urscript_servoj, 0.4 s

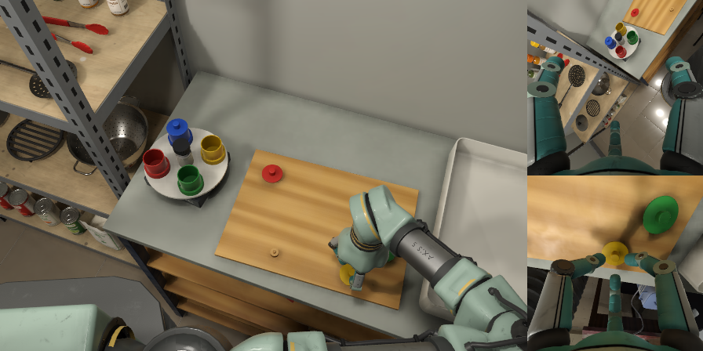R joints 104 95 -128 122 -128 84 -44, 276 -482 902, 0 0 -100, -66 -75 0, 32, tips 0 -24 146, 21 12 146, -21 12 146. L joints 88 49 -37 141 -118 113 -89, 373 134 1263, 46 -50 -73, -80 -60 -8, 142, tips 0 82 147, 71 -41 147, -71 -41 147. Torso joints 435. Base. Camera -30 -308 1784, 52 0 -86, -5 -100 -3
servoj([1.8199, 1.6660, -2.2372, 2.1247, -2.2405, 1.4612, -0.7626]) # right
rq_move(197) # right
set_thumb([0.000, -0.024, 0.146]) # right
set_index([0.021, 0.012, 0.146]) # right
set_middle([-0.021, 0.012, 0.146]) # right
servoj([1.5431, 0.8576, -0.6491, 2.4528, -2.0556, 1.9742, -1.5515]) # left
rq_move(0) # left
set_thumb([0.000, 0.082, 0.147]) # left
set_index([0.071, -0.041, 0.147]) # left
set_middle([-0.071, -0.041, 0.147]) # left
set_torso([0.435])
set_base([0.000, 0.000, 0.0000])

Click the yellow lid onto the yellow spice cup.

servoj([1.7668, 1.6218, -2.2984, 2.0910, -2.2334, 1.3237, -0.6815]) # right
set_thumb([0.000, -0.024, 0.147]) # right
set_index([0.021, 0.012, 0.147]) # right
set_middle([-0.021, 0.012, 0.147]) # right
set_base([0.000, 0.000, 0.0002])
